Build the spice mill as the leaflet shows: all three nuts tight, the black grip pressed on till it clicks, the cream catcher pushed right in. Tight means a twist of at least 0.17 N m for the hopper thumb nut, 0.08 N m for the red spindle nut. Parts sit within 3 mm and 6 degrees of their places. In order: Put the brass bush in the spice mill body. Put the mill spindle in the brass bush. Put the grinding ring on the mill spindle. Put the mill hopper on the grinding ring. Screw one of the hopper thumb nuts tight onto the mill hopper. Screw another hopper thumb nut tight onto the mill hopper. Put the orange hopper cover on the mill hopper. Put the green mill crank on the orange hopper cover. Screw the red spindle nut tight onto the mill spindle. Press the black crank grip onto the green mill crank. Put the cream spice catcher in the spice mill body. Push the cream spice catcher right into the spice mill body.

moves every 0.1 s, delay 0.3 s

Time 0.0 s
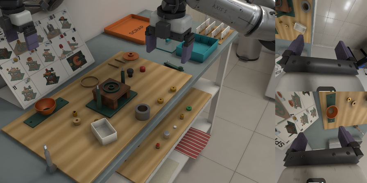C537 R406605453500600500583500445094e411589529 L521593413500600500583500445094e597577422

hold
R500498500 L500498500
R500492500e500492500 L500492500e500492500
R500483500e500483500 L500484500e500483500
R500476499e500477500 L500476500e500477500
R500473500e499476499 L500473500e499476499
R500475500e500477499 L500475500e499477499
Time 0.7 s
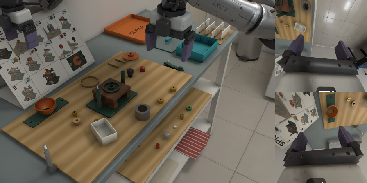C537 R407601453500600500583500445094e411585529 L521589413500600500583500445094e597573422

R500477500e500478500 L500477500e500478500
R500479500e500478500 L500479500e500479500
R500480500e500479500 L500479500e500479500
R500479500e500479500 L500479500e500479500
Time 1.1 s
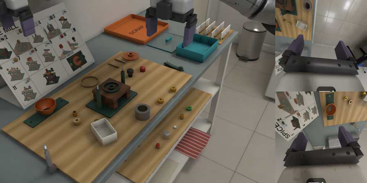C537 R406591453500600500583500445094e411575528 L521578413500600500583500444094e596564422

R500480500e500480500 L500480500e500479500
R500485500e501481501 L500485500e501481501
R500493500e501489502 L500493500e501489502
hold
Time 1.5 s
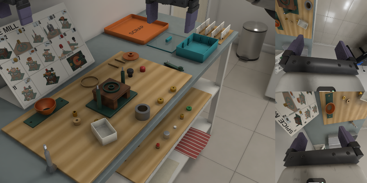C537 R407583453500600500583500445094e411569528 L521570413500600500583500444094e596557422

hold
hold
hold
hold
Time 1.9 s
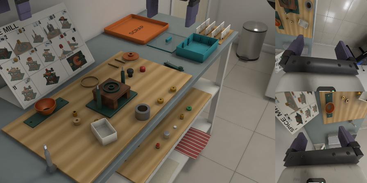C537 R407580453500600500583500445094e411563529 L521568413500600500583500445094e597552422

L500500500 B506500501
B518500501
B532499502
B545499504
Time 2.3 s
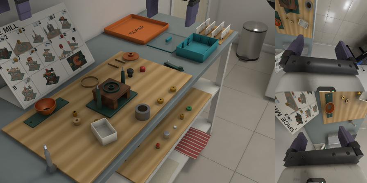C537 R407580453500600500583500445094e411563529 L521568413500600500583500445094e597552422

B555499505
B561499505
B564499505
B563498505
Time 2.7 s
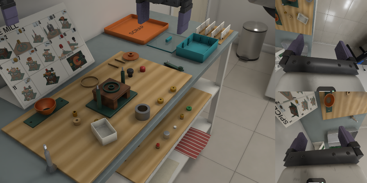C537 R398580437500600500584500445094e401564513 L513568398500600500584500445094e588552408

B559498505
B551498504
B541498504
B529499503
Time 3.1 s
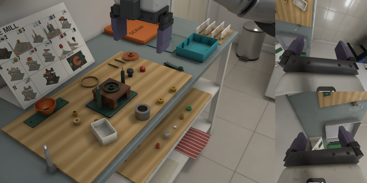C537 R385580415500600500585500447094e390563495 L501567378500600500584500446094e578552392

B515500501
hold
hold
hold
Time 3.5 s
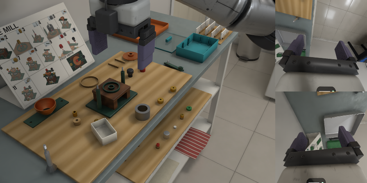C537 R377580401500600500585500447094e379563478 L493567365500600500585500447094e569552378

hold
hold
hold
L496507506500499500460e500498499
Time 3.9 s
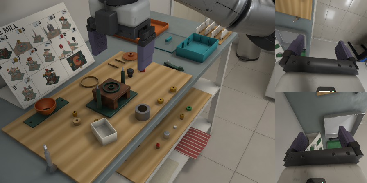C537 R377580401500600500585500447094e379563478 L493568365500600500585500447094e568552377

L490516514500497500460e499497498
L484526522500495500460e496497497
L480533528500494500500e492496496
L477537532500492501460e488498496
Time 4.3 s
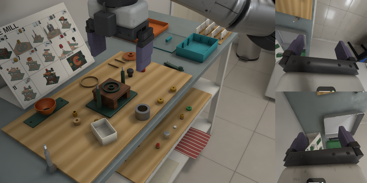C537 R377580401500600500585500447094e379563478 L492570367500600500586500448094e568552377

L476538533500491501460e483510501
L476539534500491500465e478522507
L476540534501490500500
L477539533500489501500
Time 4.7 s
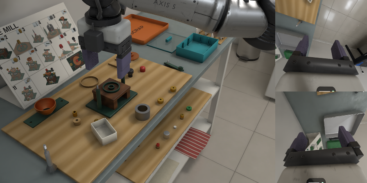C537 R377580401500600500585500447094e379563477 L483584378500600500590500457065e565551375

L477538533500489500500
L477539533500489500500
L476539533500489500500
L477539533500489501500
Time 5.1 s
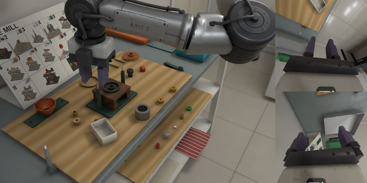C537 R377580401500600500585500447094e379563477 L472602394500600500596500473034e552564381

L477539533500489501500
L477540532500489500500
L478540532500489500500e476522525
L478540532500490501500
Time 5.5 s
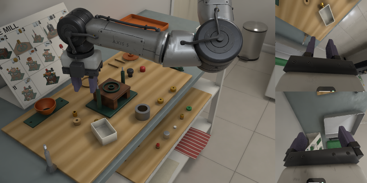C537 R377580401500600500585500447094e379563477 L462619408500600500599500489034e542577391

L478540532500490501500
L478541531500491500500e479522536
L479542530500492500500
L481541527500493500500
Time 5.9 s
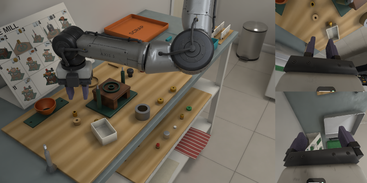C537 R377580401500600500585500447094e379563477 L454634420500600500600500503034e535584399

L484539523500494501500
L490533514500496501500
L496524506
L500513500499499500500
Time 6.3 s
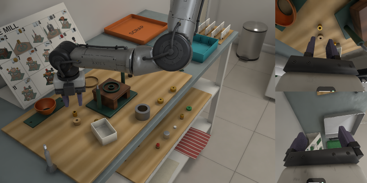C537 R377580401500600500585500447094e379563477 L445652432501600500599499515034e525592414

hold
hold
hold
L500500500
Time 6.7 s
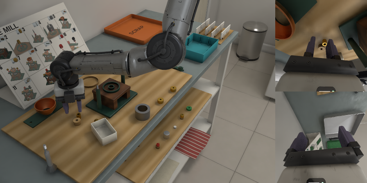C537 R377580401500600500585500447094e379563477 L443660435500600500598500518034e521594421

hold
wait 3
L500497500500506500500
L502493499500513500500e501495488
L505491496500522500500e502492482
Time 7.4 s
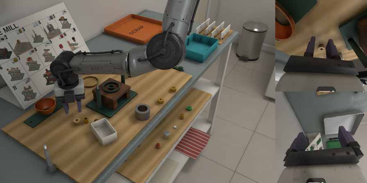C537 R377580401500600500585500447094e379563477 L443660435500600500598500518034e521594421

L507491493500528500500e504490479
L508492493501532500500
L509494494501533500500
L509496493500534500500
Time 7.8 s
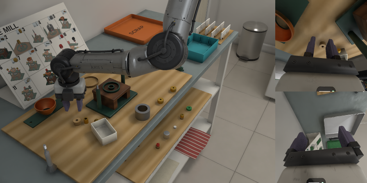C537 R377580401500600500585500447094e379563477 L445657433500600499599500489034e522591414

L509497493500534500500
L509498493500534500500e501486480
L510498493500534499500e500486480
L510500491500534499500e501487482
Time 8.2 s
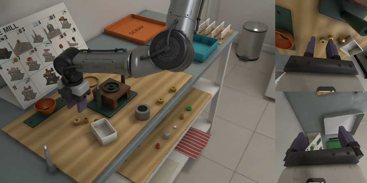C537 R377580401500600500585500447094e379563477 L448655431499600500586500448034e524588408

L510502492500533500500e502488484
L509505493500530500500
L507508494500526500500
L504512497501517500500
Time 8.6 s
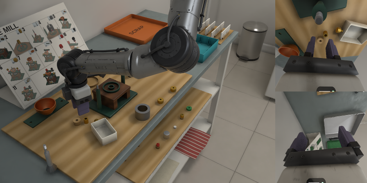C537 R377580401500600500585500447094e379563477 L453655427500600500545500411034e525581399

L501513499500508500500
L500509501
hold
hold
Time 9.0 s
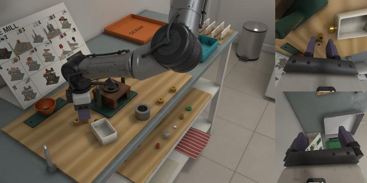C537 R377580401500600500585500447094e379563477 L455659426500600500521500402034e524579397

hold
L501505500
L501510500
L501512501
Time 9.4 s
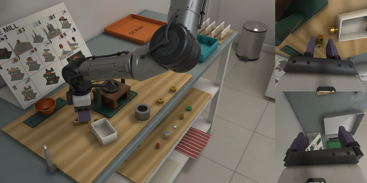C537 R377580401500600500585500447094e379563477 L455660426500600500520500402034e524580398

L500511501
L500507500
hold
hold
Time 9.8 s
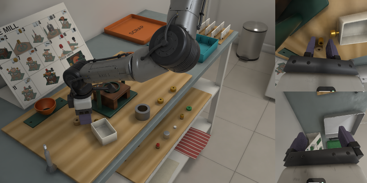C537 R377580401500600500585500447094e379563477 L455664426500600500520500402034e524581399

L499500500501500500476
hold
L500500500500500500500
hold
hold
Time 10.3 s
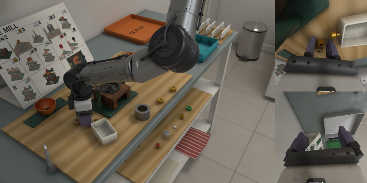C537 R377580401500600500585500447094e379563477 L455666426500600501520501402034e523582400

hold
hold
hold
L500498500500500500494
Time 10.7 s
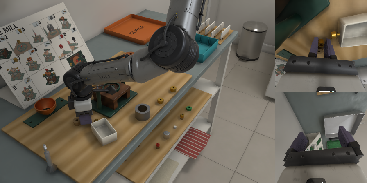C537 R377580401500600500585500447094e379563477 L455666426500600500520500402016e523582400

L500491500500500500504
L500484500
L500482499
L500483500e500492491
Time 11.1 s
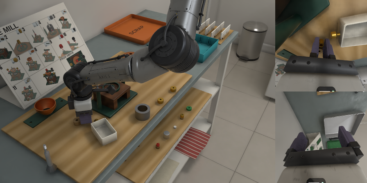C537 R377580401500600500585500447094e379563477 L455664426500600500520500402015e524582399

L500490500
L499496500
hold
hold
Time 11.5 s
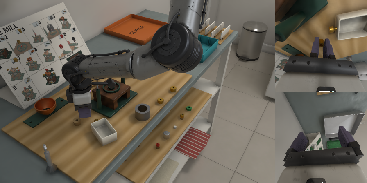C537 R377580401500600500585500447094e379563477 L455658426500600500520500402015e525579397

L500500500
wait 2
L501490501
L501478502
L503465504
L507457510
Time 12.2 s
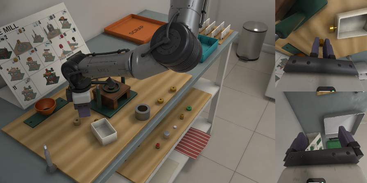C537 R377580401500600500585500447094e379563477 L455657426500600500520500402015e525578396

L513455519
L519460527500501500500e506494492
L524471535e505500498
L527483540e506507506
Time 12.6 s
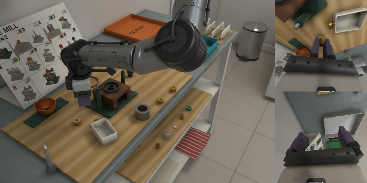C537 R377580401500600500585500447094e379563477 L457644428500600500520500402015e527575392

L529499543e507515514
L527512541
L522524533
L515531523
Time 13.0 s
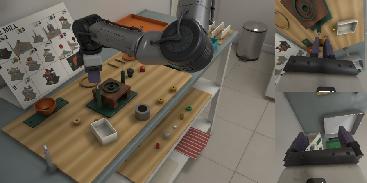C537 R377580401500600500585500447094e379563477 L466631442499600500519500402015e530575391

L507530511500501500500
L503524504
L501513500
hold
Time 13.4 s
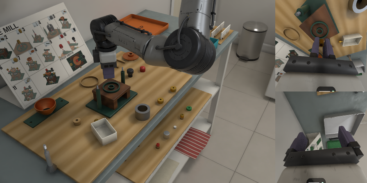C537 R377580401500600500585500447094e379564477 L476642456500600500519500402015e533584400

hold
hold
L499502500
L499505501
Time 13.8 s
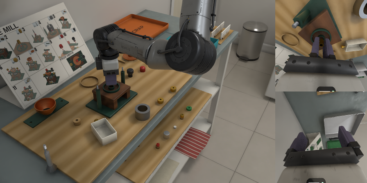C537 R377580401500600500585500447094e379563477 L476646457500600500518500402015e534585401

L500506501
L500505501
L500504500
L500503500
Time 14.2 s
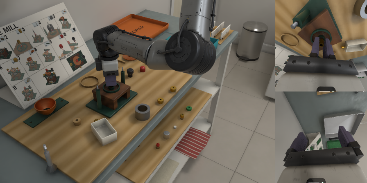C537 R377580401500600500585500447094e379564477 L476648457500600500518500402015e534585402

hold
hold
hold
L500503500
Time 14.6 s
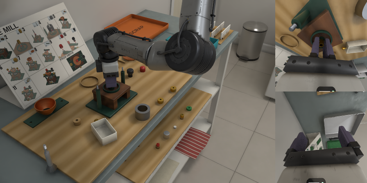C537 R377580401500600500585500447094e379564477 L476649457500600500518500402015e534586402

L500506500e497499500
hold
hold
hold
L500501500500500500515
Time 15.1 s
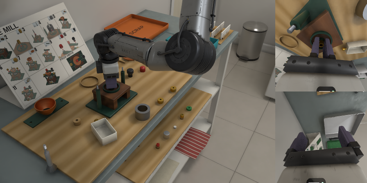C537 R377580401500600500585500447094e379563477 L476650457500600500518500402015e534586402

hold
hold
hold
hold
hold
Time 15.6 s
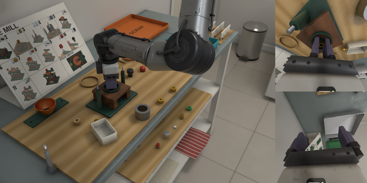C537 R377580401500600500585500447094e379563477 L476651457500600500518500402018e533585402

L500498500
L500490500
L499479498
L495470490
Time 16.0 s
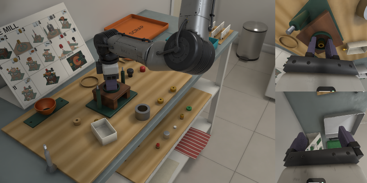C537 R377580401500600500585500447094e379563477 L476651457500600500518500402030e533585402

L491465481
L485467470
L481472461500499499500e494477476
L479478455e494475476
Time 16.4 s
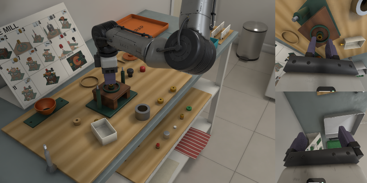C537 R377580401500600500585500447094e379563477 L475641454499600500518500402030e533583399

L478482453
L477486453
L477489453
L477492452
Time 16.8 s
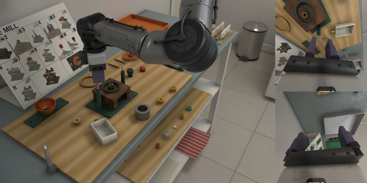C537 R377580401500600500585500447094e379563477 L466629435500600500519500402030e531572388

L476494451
L476497451e491483490
L476499451
L477501451
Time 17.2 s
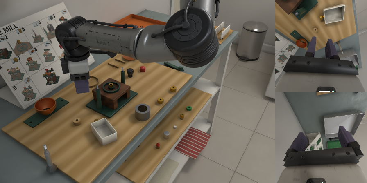C537 R377580401500600500585500447094e379563477 L457626418501600500519500402030e530566383

L477504452
L477509452
L477512454499499501500
L482518461
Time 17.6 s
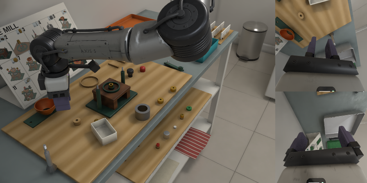C537 R377580401500600500585500447094e379563477 L447626397501600500519500402030e525560380

L487523471
L492524485
L497522495
L500514500
